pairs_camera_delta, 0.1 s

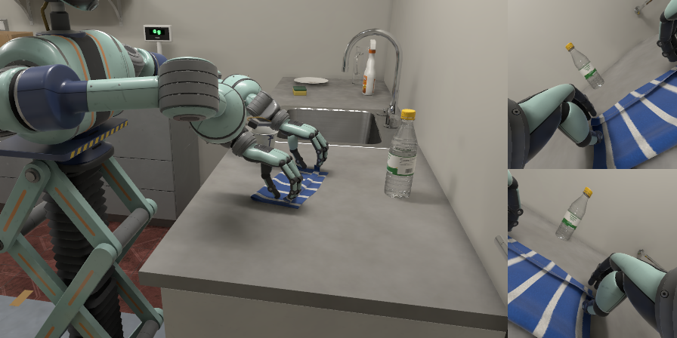R 76 55 1006, 29 93 22, 85 -15 -50, 31, tips 15 23 124, 21 70 125, 4 70 125, -13 71 121. L 161 -17 1182, 31 92 23, -85 16 50, 31, tips 15 -24 124, 21 -70 125, 4 -70 126, -13 -70 121. Camera 1367, 0 -93 -37

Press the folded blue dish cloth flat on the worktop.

R: position x=+18 y=+5 z=-12 grip=-1 thumb thumb_x=+0 thumb_y=-1 thumb_z=+0 index index_x=+0 index_y=+0 index_z=+0 middle middle_x=+0 middle_y=+1 middle_z=+0 ring ring_x=+0 ring_y=+0 ring_z=+1 | L: position x=+20 y=+2 z=-6 rotation rx=+0.0 ry=+0.0 rz=+0.0 grip=+1 thumb thumb_x=+0 thumb_y=+0 thumb_z=+0 index index_x=+0 index_y=+0 index_z=+0 middle middle_x=+0 middle_y=+0 middle_z=+0 ring ring_x=+0 ring_y=+0 ring_z=+0
